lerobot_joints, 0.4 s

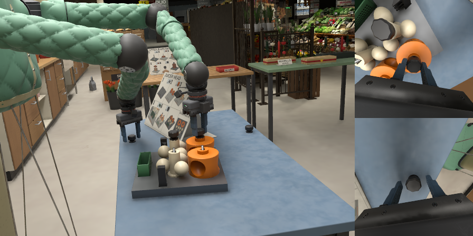R joints 76 -14 -119 93 -106 66 -22, 431 353 842, 0 0 -100, -70 -71 0, 62. L joints 88 29 -113 96 85 -66 -154, 770 68 956, 0 0 -100, 67 74 0, 36. Torso joints 859. Base. Camera 870 -1137 1354, -14 95 -27, 99 12 -8
{"right_j1.pos": 76.4, "right_j2.pos": -14.2, "right_j3.pos": -118.9, "right_j4.pos": 92.7, "right_j5.pos": -106.5, "right_j6.pos": 66.1, "right_j7.pos": -21.5, "right_grip.pos": 57, "left_j1.pos": 88.2, "left_j2.pos": 29.0, "left_j3.pos": -113.4, "left_j4.pos": 96.3, "left_j5.pos": 85.0, "left_j6.pos": -66.1, "left_j7.pos": -153.6, "left_grip.pos": 33, "t1.pos": 858.7, "forward.pos": 0.0, "left.pos": 0.0, "turn_left.pos": 0.0}

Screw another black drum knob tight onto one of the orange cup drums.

{"right_j1.pos": 76.4, "right_j2.pos": -14.2, "right_j3.pos": -119.0, "right_j4.pos": 92.6, "right_j5.pos": -106.4, "right_j6.pos": 66.1, "right_j7.pos": -21.6, "right_grip.pos": 22, "left_j1.pos": 88.1, "left_j2.pos": 29.0, "left_j3.pos": -113.4, "left_j4.pos": 96.3, "left_j5.pos": 85.1, "left_j6.pos": -66.1, "left_j7.pos": -154.2, "left_grip.pos": 56, "t1.pos": 858.7, "forward.pos": -0.1, "left.pos": 0.0, "turn_left.pos": 0.0}
